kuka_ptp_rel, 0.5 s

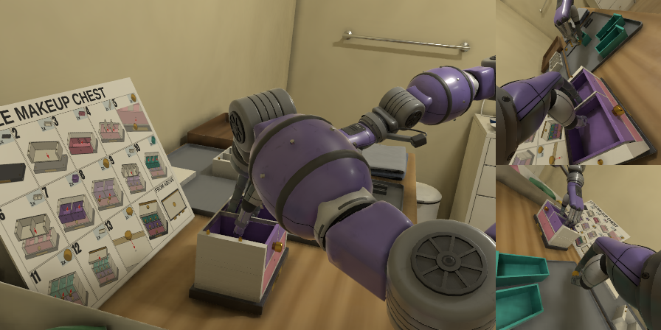R joints 123 78 -106 124 58 -23 17, 509 -200 94, 33 12 -94, 66 67 32, 2, tips 15 35 125, 16 60 126, 7 45 63, -10 42 57. L joints 95 28 -53 85 79 -73 -48, 599 43 94, 25 1 -97, -4 100 0, 30, tips 15 -24 125, 21 -69 125, 4 -69 125, -13 -70 122. Torso joints 336. Base. Camera 419 728 426, 24 -92 -32, -95 -28 9

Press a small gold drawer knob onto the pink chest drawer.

R: PTP_REL {A1 -2.23, A2 -8.28, A3 0.77, A4 5.98, A5 -25.15, A6 -5.04, A7 9.18}
R: GRIP(0.3)
L: PTP_REL {A1 0.57, A2 0.05, A3 0.18, A4 0.34, A5 0.10, A6 -0.45, A7 0.42}
L: GRIP(29.9)
SET_torso({t1 -4.6})
